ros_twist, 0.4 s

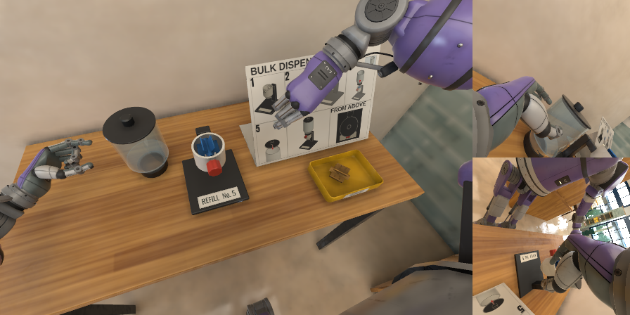R 395 -249 1050, 39 25 -89, -54 84 0, 21, tips 15 22 125, 15 72 125, 6 44 74, -10 40 66. L 536 201 961, -2 -100 -7, -99 2 -11, 34, tips 15 -13 125, 15 -81 125, 6 -43 74, -10 -40 66. Base. Head -22 55. Camera 119 -27 1375, 54 -21 -82, -37 -93 0

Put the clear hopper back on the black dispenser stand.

right_twist: {linear: {x: 0.000, y: 0.000, z: 0.000}, angular: {x: 0.00, y: 0.00, z: 0.00}}
right_gripper: {position: 0.021}
right_thumb: {thumb_x: 0.000, thumb_y: 0.000, thumb_z: 0.000}
right_index: {index_x: 0.000, index_y: 0.000, index_z: 0.000}
right_middle: {middle_x: 0.000, middle_y: 0.000, middle_z: 0.000}
right_ring: {ring_x: 0.000, ring_y: 0.000, ring_z: 0.000}
left_twist: {linear: {x: 0.037, y: 0.011, z: -0.033}, angular: {x: -0.14, y: 0.20, z: 0.12}}
left_gripper: {position: 0.034}
left_thumb: {thumb_x: 0.000, thumb_y: 0.000, thumb_z: 0.000}
left_index: {index_x: 0.000, index_y: 0.000, index_z: 0.000}
left_middle: {middle_x: 0.000, middle_y: 0.000, middle_z: 0.000}
left_ring: {ring_x: 0.000, ring_y: 0.000, ring_z: 0.000}
cmd_vel: {linear: {x: 0.000, y: 0.000}, angular: {z: 0.000}}
head: {pan: 0.00, tilt: 0.00}
